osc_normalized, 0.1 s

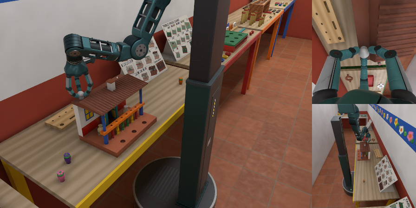R 329 332 239, -1 0 -100, -78 63 0, 25, tips 0 -21 153, 18 11 153, -18 10 153. Base. Camera -396 1035 774, 39 -76 -53, -89 -46 0

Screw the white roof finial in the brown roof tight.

[0.000, 0.000, 0.000, 0.000, 0.000, 0.000, 0.59, 0.000, -0.008, -0.003, 0.000, 0.000, 0.000, -0.009, 0.001, -0.003, 0.000, 0.000, 0.000]
